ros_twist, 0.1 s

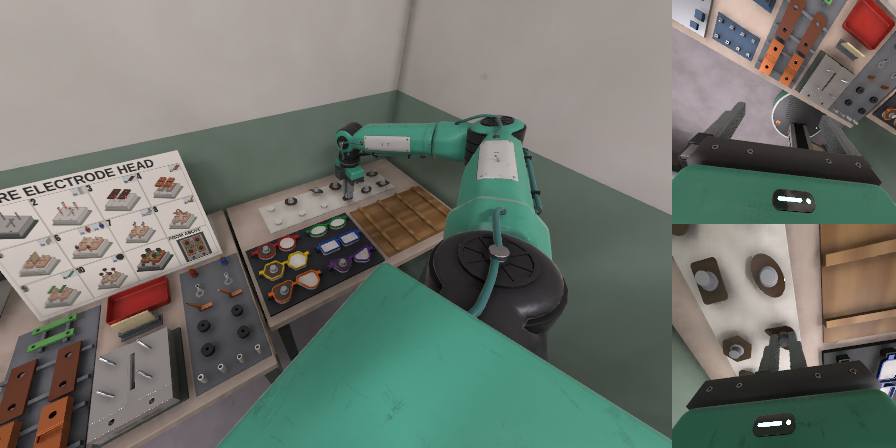R 527 -621 30, -1 0 -100, -94 35 1, 14. L 478 248 291, 0 0 -100, 0 -100 0, 110. Base. Head -49 45. Camera 107 -63 582, 45 -53 -71, -76 -65 0

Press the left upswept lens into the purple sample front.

right_twist: {linear: {x: -0.073, y: 0.064, z: 0.094}, angular: {x: -0.02, y: -0.01, z: -0.09}}
right_gripper: {position: 0.000}
left_twist: {linear: {x: 0.000, y: 0.000, z: 0.000}, angular: {x: 0.00, y: 0.00, z: 0.00}}
left_gripper: {position: 0.110}
cmd_vel: {linear: {x: 0.000, y: 0.000}, angular: {z: 0.00}}
head: {pan: 0.00, tilt: 0.00}
